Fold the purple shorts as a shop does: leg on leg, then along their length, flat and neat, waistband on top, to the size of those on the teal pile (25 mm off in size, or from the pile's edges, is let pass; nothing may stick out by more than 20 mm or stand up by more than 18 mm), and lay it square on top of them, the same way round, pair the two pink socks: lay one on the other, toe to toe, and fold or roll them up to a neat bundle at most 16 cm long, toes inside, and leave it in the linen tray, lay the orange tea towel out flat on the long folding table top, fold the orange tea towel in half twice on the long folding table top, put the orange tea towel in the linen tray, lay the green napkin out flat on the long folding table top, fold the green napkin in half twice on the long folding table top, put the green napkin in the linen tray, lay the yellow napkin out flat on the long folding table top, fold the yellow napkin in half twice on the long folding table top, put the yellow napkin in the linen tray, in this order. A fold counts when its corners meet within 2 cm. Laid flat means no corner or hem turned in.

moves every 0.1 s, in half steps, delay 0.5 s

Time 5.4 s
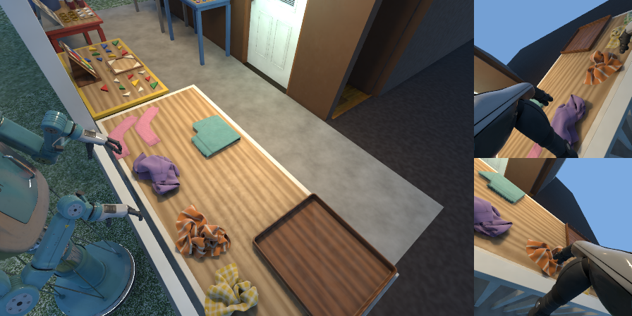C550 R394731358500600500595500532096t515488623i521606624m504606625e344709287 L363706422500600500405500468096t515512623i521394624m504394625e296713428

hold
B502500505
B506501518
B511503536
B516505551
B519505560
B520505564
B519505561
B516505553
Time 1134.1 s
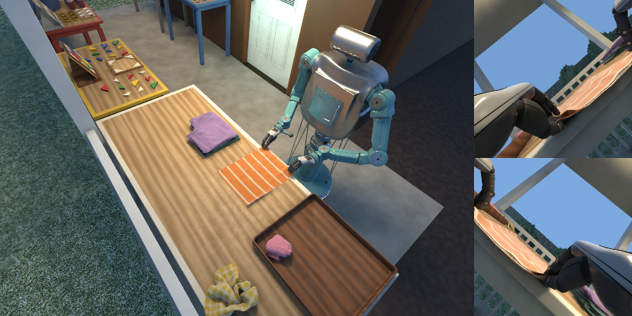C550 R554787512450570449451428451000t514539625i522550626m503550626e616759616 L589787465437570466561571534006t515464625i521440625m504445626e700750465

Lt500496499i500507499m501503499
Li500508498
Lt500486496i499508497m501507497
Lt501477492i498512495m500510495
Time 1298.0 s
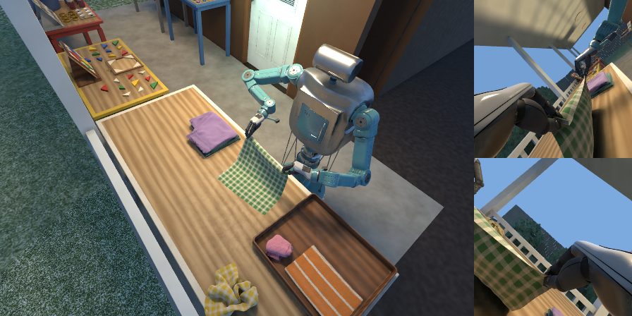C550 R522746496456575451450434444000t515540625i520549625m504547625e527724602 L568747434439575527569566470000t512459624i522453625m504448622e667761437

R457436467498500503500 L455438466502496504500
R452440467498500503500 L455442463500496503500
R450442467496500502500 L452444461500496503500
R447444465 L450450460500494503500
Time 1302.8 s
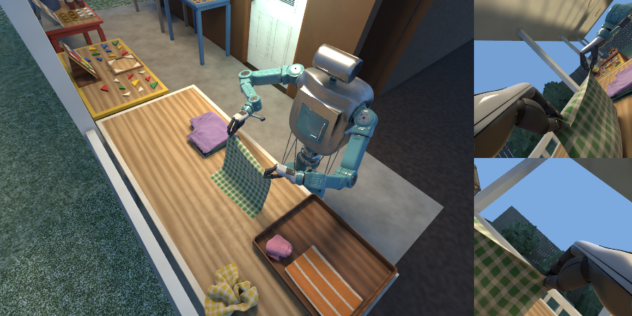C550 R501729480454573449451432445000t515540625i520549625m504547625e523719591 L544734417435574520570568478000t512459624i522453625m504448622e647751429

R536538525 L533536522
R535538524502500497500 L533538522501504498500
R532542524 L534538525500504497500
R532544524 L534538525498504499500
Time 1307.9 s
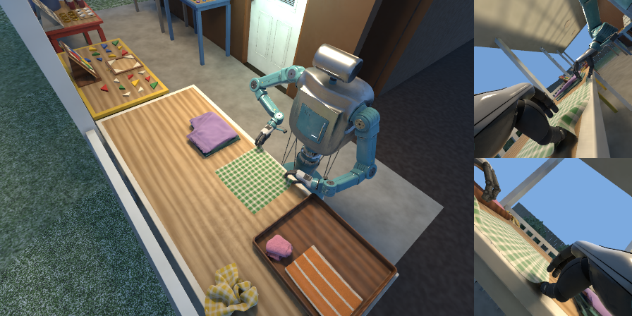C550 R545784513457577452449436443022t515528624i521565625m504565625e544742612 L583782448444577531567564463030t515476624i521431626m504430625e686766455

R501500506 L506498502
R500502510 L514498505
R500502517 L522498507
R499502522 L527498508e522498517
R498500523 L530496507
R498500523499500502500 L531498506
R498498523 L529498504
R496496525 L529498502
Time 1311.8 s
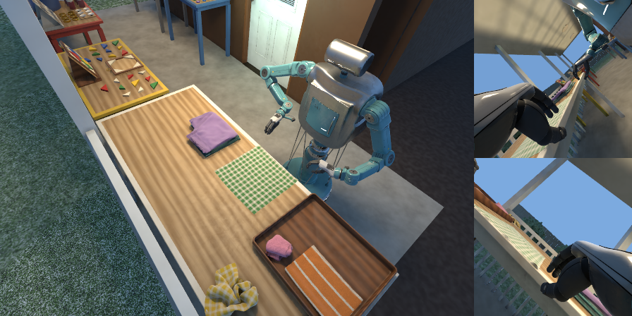C550 R561782540457576452449435443022t515528624i521565625m504565625e565733638 L617779464444577531567564462030t515476624i521431626m504430625e718762474

R500490500e552504517
hold
hold
hold
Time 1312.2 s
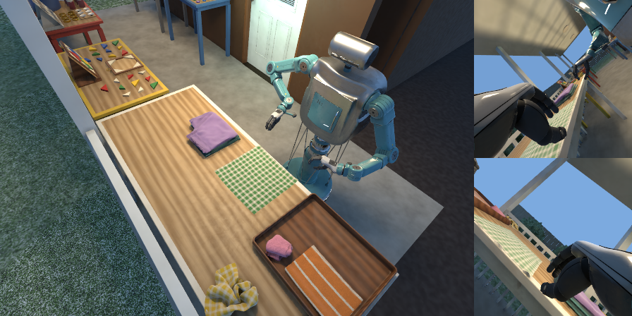C550 R562772540457576452449435443022t515528624i521565625m504565625e576728644 L617769464444577531567564462030t515476624i521431626m504430625e719753474

hold
R495496494502500497500m500499500 L494498498498494496500i500502500m500501500
R488494483508498493500t500501500i500499500m500499500 L484498495497486490500t500496500i500506500m500505500
R480490473513498490500t501506499i500496499m500498499 L473500492498478483500
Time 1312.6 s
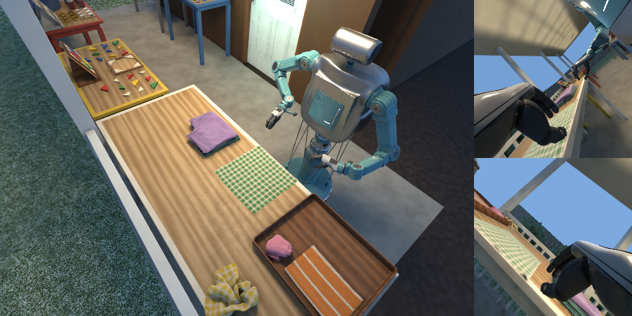C550 R562771540457576452449435443022t515528624i521565625m504565625e582728646 L617768464444576532567564462030t515476624i521431626m504430625e718750474

R478490466515498486500t500500501i500499500m499500500 L464500491496474479500t500496500m500505500
R477490460516498485500t500505499i500497499m500498500 L460498490496470479500t500496500
R477494458516496485500t500499501i500500501m500499501 L457496490494470481500t500498499i500503499m500501499
R478496456516496485500t500504499i500498500m500499500 L454498491494470481500t500494498i500505498m500502499
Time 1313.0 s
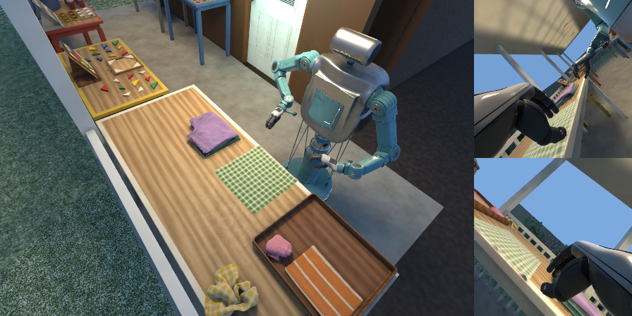C550 R560770539459578454448438441021t515529624i521565625m504565625e581728645 L615768463445579528570562465028t515475624i521433626m504432625e718750474

R475498454517496488500t500499500i500501500 L453498489496470479500t500501500i500501500m500500501
R472498451517496488500t500499500i500501500 L451500488494470478500t500498500i500501500m500501500
R473498450516496485500 L450500487494470478500t501494499i500503499m500502499
R474498445516496485500 L447500487496472479500t501490497i499506498m500504498
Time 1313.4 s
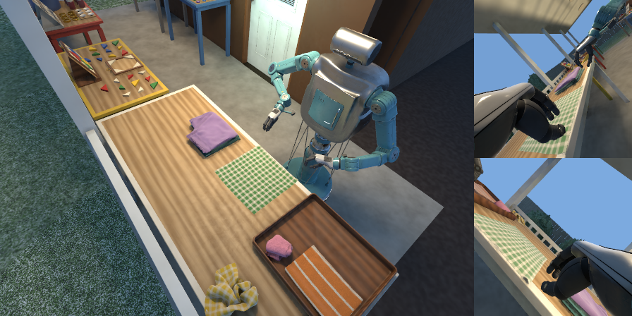C550 R556769531468587462444450434016t515532624i521562625m504563625e574731638 L608768461453587515584549479018t515470624i521437625m504437625e715751472

R470502440518496486500 L442504487498472479500t500502501i500497501m500499501
R467510430518494486500 L432514484500474477500t499506502
R465520423519492484500 L422522484502478477500e401492478
R467534425519490484500 L421532485504480475500m500499500e411480458
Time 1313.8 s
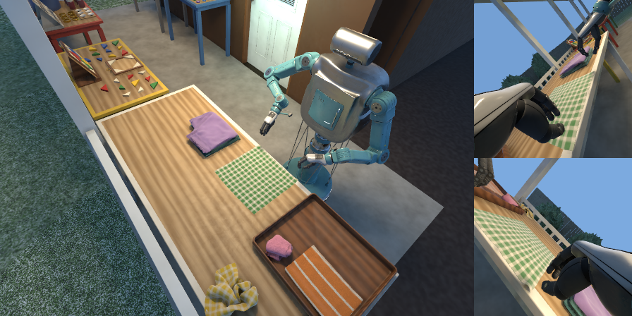C550 R551769521477593473441464427017t515532624i521563625m504563625e567734625 L598768458465594503594535496013t515467623i521441624m504438625e701756474

R467542430518492486500 L428540483502478477500i500499500e421474455
R473550450516492489500 L445548486503480480500e438476469
R480554467513494490500 L463550489502486484500e458478476
R486550485508496493500 L482548491503492490500e481484478
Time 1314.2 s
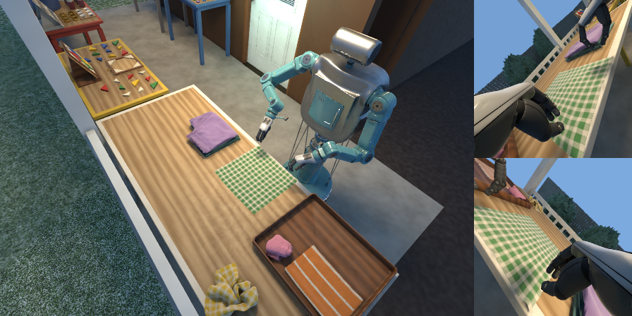C550 R545772508488598485442481421017t515531624i521563625m504563625e560735607 L584771455481598499597519514015t515468624i521438625m504437625e681757474

R492538494504500498500 L493540492
R498524499 L498524496
R500508500500500500500 L500508500500500500500
hold
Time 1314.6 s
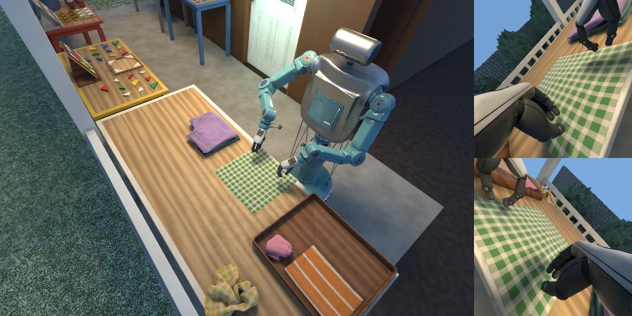C550 R539782497498600497445496416017t515531624i521563625m504563625e557735592 L573781453497600499596503527017t515469624i521437625m504437625e667752466

hold
hold
hold
R500502500
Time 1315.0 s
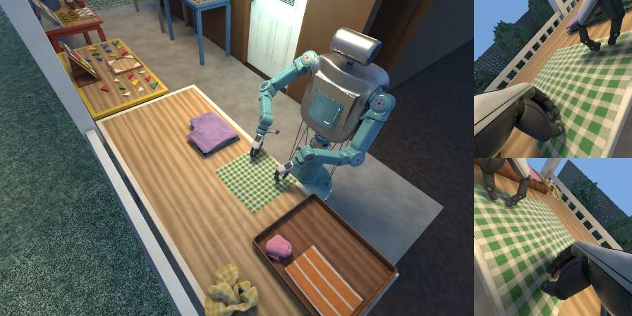C550 R538787496499600499446499416017t515531624i521563625m504563625e558736590 L572786451499600500596501529017t515469624i521437625m504437625e666751465

R500504500 L500502500
L500504500
R502502501
R500502500 L499502502
R500504500 L499504502
L500504500
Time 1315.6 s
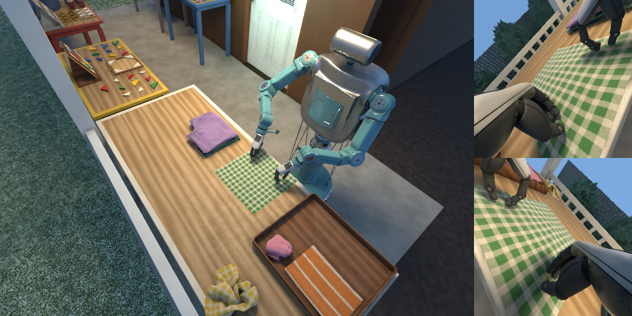C550 R538787496499600499446499416017t515531624i521563625m504563625e558736590 L572786452499600500596501529017t515469624i521437625m504437625e666751465

R500504500
L500502500
R500502500 L500502500
R500504500 L500504500
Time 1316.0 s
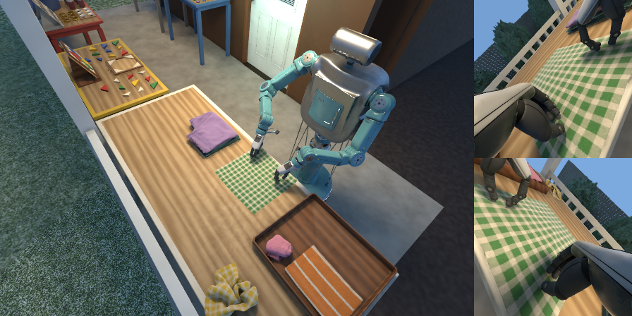C550 R538788496499600499446499416017t515531624i521563625m504563625e558736590 L572787452499600500596501529017t515469624i521437625m504437625e666752465

hold
L500502500
L500502500
Rt500499501
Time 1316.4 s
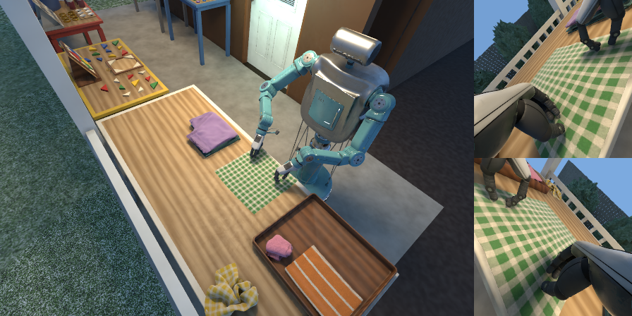C550 R538788496499600499446499416017t515531624i521563625m504563625e559736590 L572788452499600500596501529017t515469624i521437625m504437625e667752465

hold
hold
hold
hold
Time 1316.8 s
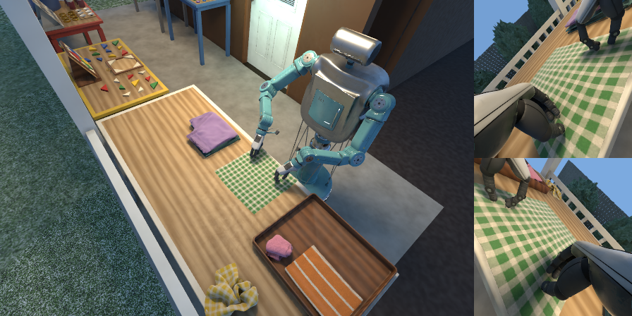C550 R538788496499600499446499416017t515531624i521563625m504563625e559736590 L572788452499600500596501529017t515469624i521437625m504437625e667752465

R499502502 L498502499
hold
L500502500
L500504500
Rt499498500
R500504500
hold
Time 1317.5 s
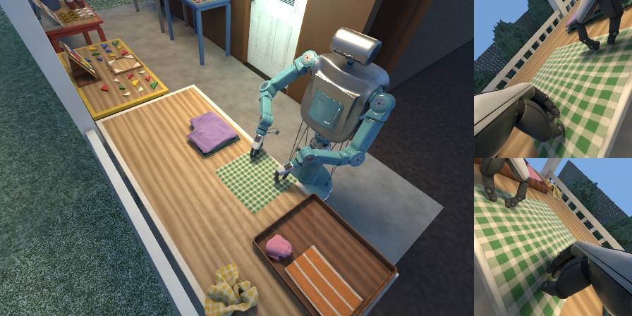C550 R538788496500600499446499416017t515531625i521563625m504563625e558736590 L572788452499600500596501529017t515469624i521437625m504437625e667752465

hold
R502502501
R505502504t499498500 L503504502
R508502506 L506504505
R511502508 L510504507
R514502511 L513504510
R516502512 L513504510t501501501
R518502513 L513504510
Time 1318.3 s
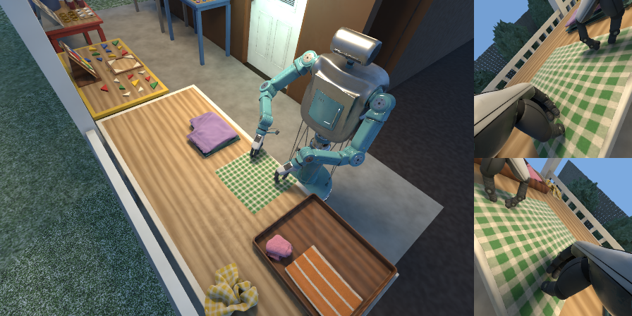C550 R538788496499600499446499416017t515531624i521563625m504563625e559736590 L572788452499600500596501529017t515469624i521437625m504437625e667752466

R514502511t501498500 L511504508
R510502507 L508504506
L505504504t501503501
R502502501t501502500i500498500 Lt501504501
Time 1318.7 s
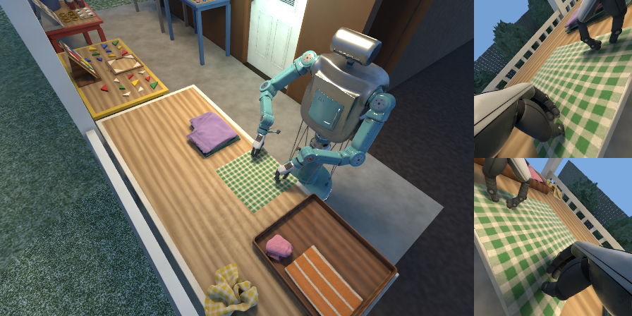C550 R541788498499600499446499416017t514531624i521563625m504563625e559737592 L574788453499600500596501529016t515468624i521437625m504437625e669753466

Rt501508498i500495498m500498499
Rt502513496i500491497m500496498 Lt501504501
Rt501512497 Lt501505501
Rt500506499m500498500
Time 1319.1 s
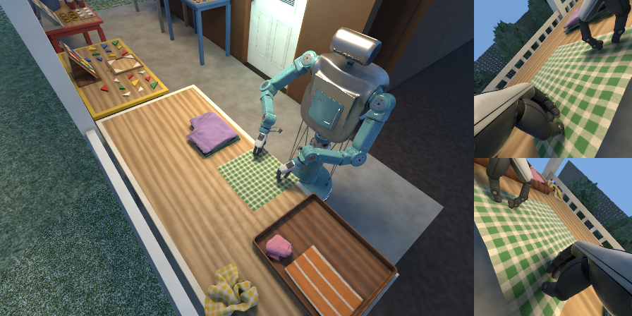C550 R543788500499600499446499416018t515530624i521563625m504563625e560737594 L575788454499600500596501529015t515467624i521437625m504437625e670753467

Rt499489504i500508503m500503502 L503502500
R500490500i500508503m500504502 L503496500t500505500
R500480500 L502486501
R500474500 L500478500t499500500
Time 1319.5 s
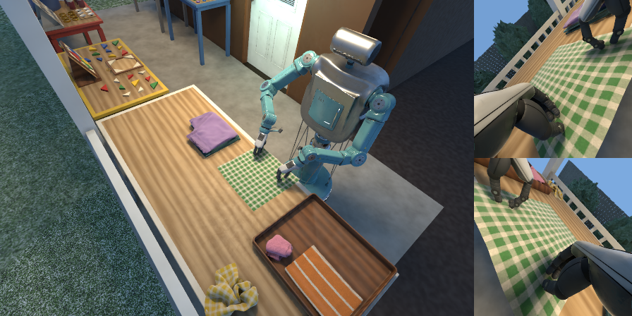C550 R544789500500600499446499416004t516540621i521556623m504560623e560737594 L575788454499600500596501529015t515468625i521437625m504437625e670753467

R500476500t500499500 L498476499t499497500
R500486500 L498484499
hold
hold
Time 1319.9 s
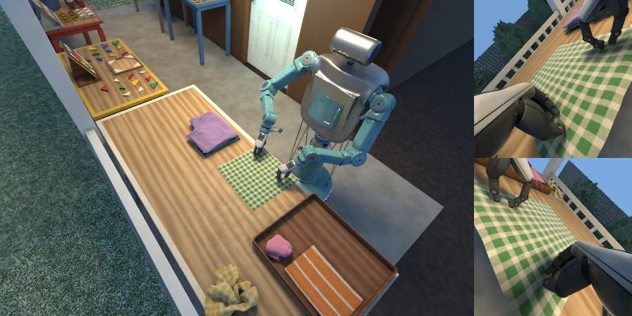C550 R544787500499600499446499416014t515533624i521562625m504562625e559737594 L576788454499600500596501529020t516472625i521437625m504437625e670753466

hold
hold
hold
hold
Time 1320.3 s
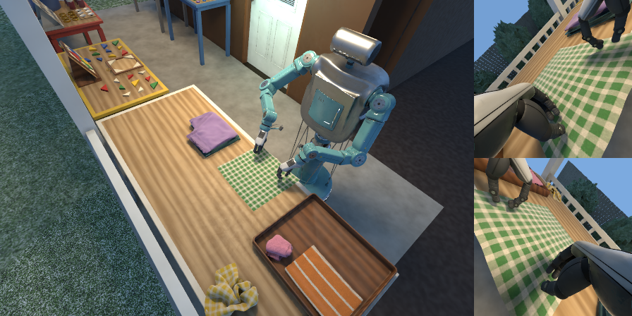C550 R544784500499600499446499416017t515531625i521563626m504563625e559736594 L575784454499600500596501529018t515470625i521437625m504437625e669753466

L498502499
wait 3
R508484513494504505500t500495500i500505500m500505500 L518482506497498508500t500505500i500495500m500495500
R517468528487508510500t500489500i500511500m500511500 L537466511492494517500t500511500i500489500m500489500
R525456544480510517500t500485500i500515500m500515500 L556454515491490526500t500515499i500485500m500485500
R531454551474512521500t500487500i500513500m500513500 L567452518489486532500t500513499i500487500m500488500
R533462555470514523500 L568460519486486535500t500508500i500493500m500493500
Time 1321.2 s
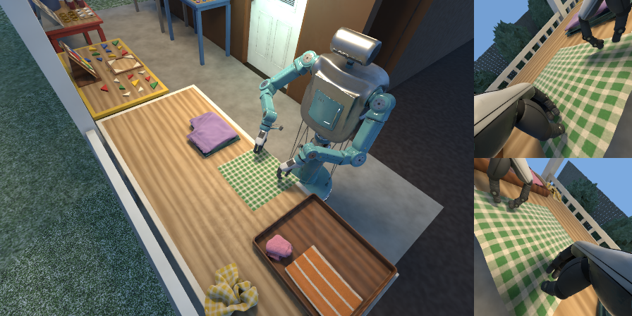C550 R544784500499600499446499416017t515531625i521563626m504563625e559736594 L575784454499600500596501529017t515470625i521437625m504437625e669753466

R532472554470514523500 L567474521486486535500
R531488551470512523500 L562490517485488534500
R528504549471510526500e556512572 L558502516483490535500
R528520549471508528500 L556516515482492537500
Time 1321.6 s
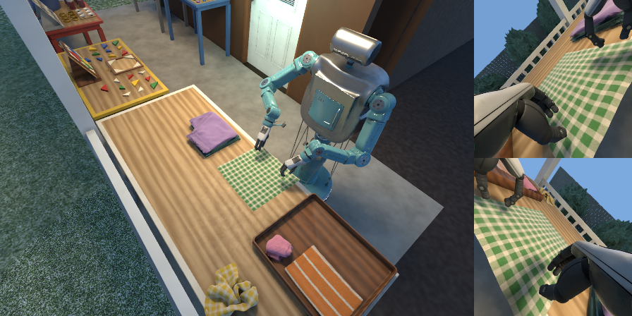C550 R547777506490599488442484420042t515519625i521575626m504576625e562738607 L583777456485599495593516533042t515481624i521424625m504424625e684756470

R528530549471506528500 L555526514482494537500
R526538542471504528500 L546536512481494536500
R522546531474504525500 L534546508482496534500
R510560513482502517500e544520501 L513560502489498522500
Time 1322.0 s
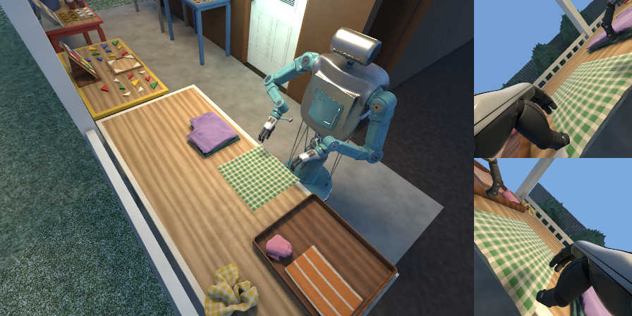C550 R553771516473591469440459432052t515514625i521580626m504581625e572741623 L596772459462591482582541539052t515487625i521420625m504420625e707757482

R497568498491500508500 L494568495494498508500
R487560488498500503500 L481560488498498503500
R485546486 L483546490
R492526491 L490526493
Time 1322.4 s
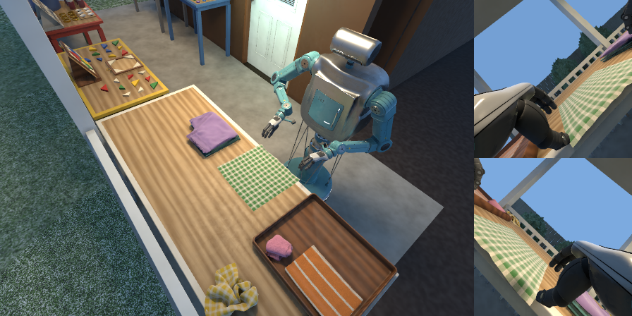C550 R557776525454575453448434446052t515514625i521580626m504581625e587744633 L605776461441575470566566535052t515487625i521420625m504420625e719753507

R497510498
hold
hold
hold
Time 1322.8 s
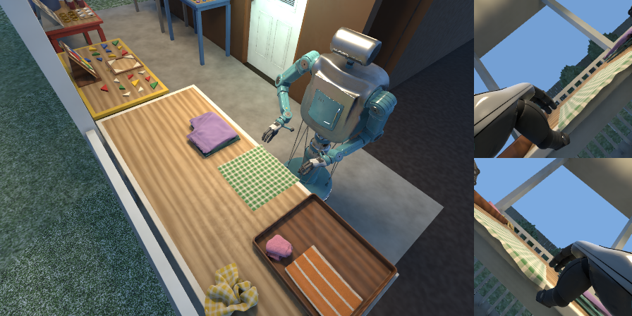C550 R556789524449569449451428450052t515514625i521580626m504581625e590748629 L604788460436569466561572533052t515487625i521420625m504420625e710755516

R494502495 L495500496
R488504489 L490500493
R483506482 L484498488
R482508481 L478498486501502498500
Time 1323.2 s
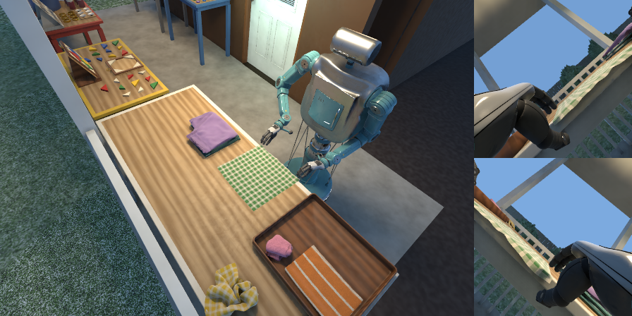C550 R556791523450570449451428450052t515514625i521580626m504581625e590748628 L603791459436569466561572533052t515487625i521420625m504420625e709755516

R480506480 L476498485
R478502479 L476498485
R480500480 L476496485
R482500481 L478498486
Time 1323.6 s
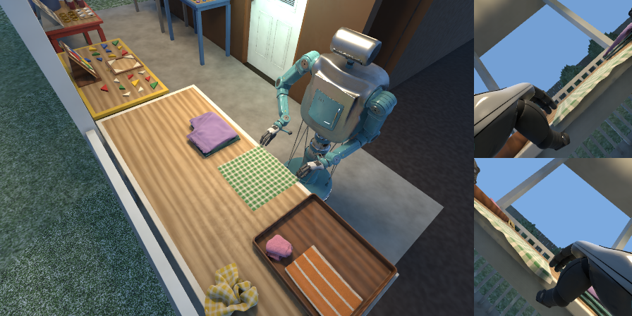C550 R554792521449570449451428450052t515514625i521580626m504581625e590749626 L601790458436569466561572533052t515487625i521420625m504420625e708756514

R485502484 L481500488
R488500489 L486500492
R495500494 L492500497
hold
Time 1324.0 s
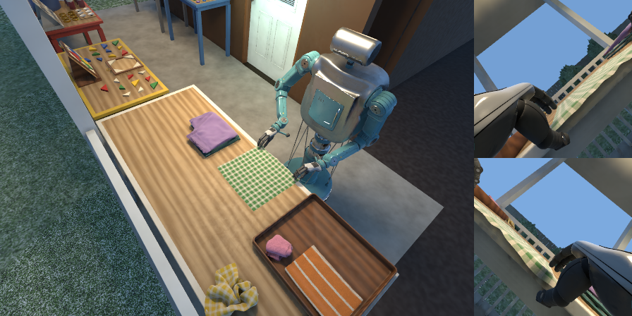C550 R549792517449570449451428450052t515514625i521580626m504581625e588750622 L596790455436570467562572533052t515487625i521420625m504420625e705758508

hold
hold
R503494502t500507500i500494500m500494500 L503498500t500493500i500506500m500506500
R504488505t500512500i500489500m500489500 L506494502t500488500i500511500m500511500
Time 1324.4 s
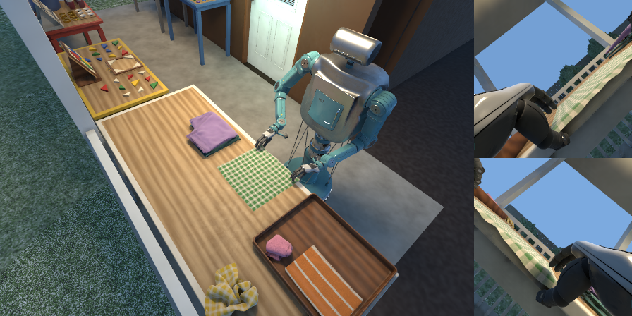C550 R547793515449570449451428450052t515514625i521580626m504581625e588751619 L593790453437570467562572533052t515487625i521420625m504420625e702759506

R505486506t500511500i500488500m500488500 L506494502498498499500t500491500i500508500m500508500
R506486505t500504499i500497499m500499499 L505494504t500495499i500502500m500501500
R506486505t500508498i500496499m500498499 L505494504t501492498i500504499m500502499
R504486505t500508498i500496499 L506496502
R502490504t500508499m500497500 Lt500494499i500504499
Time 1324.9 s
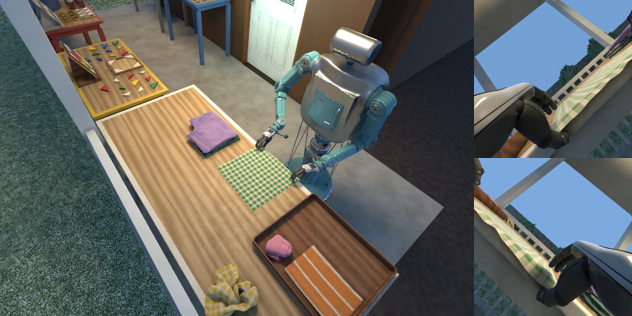C550 R547791515450570449451428450041t515519625i521575626m504575625e588751620 L594789453437570467562572533041t515482625i521426625m504425625e703759506

R502496501t500497501i500501501m500500501 Lt500495500i500503500m500502500
Rt500497501i500501501 Lt500496500m500502500
Rt500504499i500496499m500498499 Lt500498500
Rt500499500i500499500m500499500 Lt500497499i500502500m500502500
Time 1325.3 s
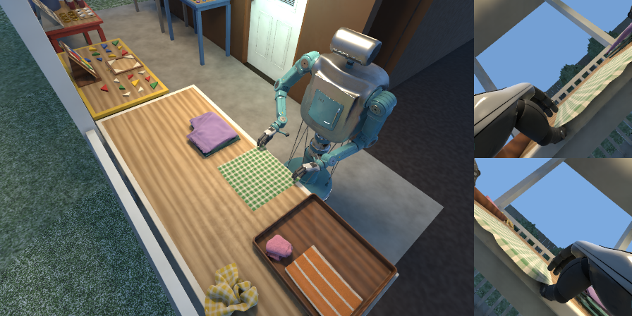C550 R549788516450570449451428450025t515529623i521567625m504570624e588750622 L595788454437570466562571533028t516473623i521432625m504430625e704758507

R502500501t500502501i500496500m500496500 L500498500m500502500
R505500504 L503496502
R505498506i500496500m500496500 L506496502500500503500t500497500i500501500m500501500
R505498506t500504500i500496500m500496500e496496505 L506496502t500497500i500501500m500501500
R505498504t500505500i500496500m500496500 Lt500497500i500502500m500502500
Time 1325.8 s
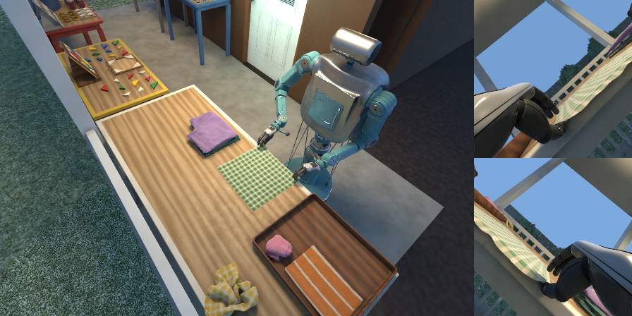C550 R549788516450570449451428450021t516531623i521565625m504569625e588750622 L595788454437570466562571533022t516471624i521435625m504432624e704758507

Ri500495500m500495500 L502500501t499503501i500500501m500500501
R502500501t500504500i500495500m500495500 Lt499500502i500503501m500503501
Rt500505500i500495500m500495500 Lt499499501i500504500m500504500
Ri500495500m500495500 Lt500496500i500506500m500505500
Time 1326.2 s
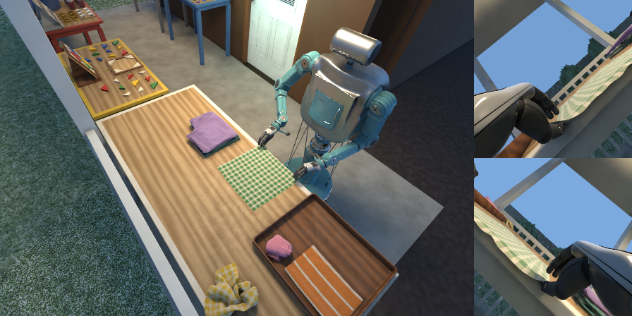C550 R550788517450570449451428450017t515531625i521562625m504565625e588749623 L596787454436569466561572533018t516468623i521436625m504434624e705758508

Rt499505500i500495500m500495500 Lt500495500i500506500m500505500
Rt499505500i500495500m500495500 Lt500495500i500505500m500505500
Rt500506500i500494499m500495500 Lt500496500i500506500m500505500
Rt500506499m500495500 Lt500501500i500506500m500505500
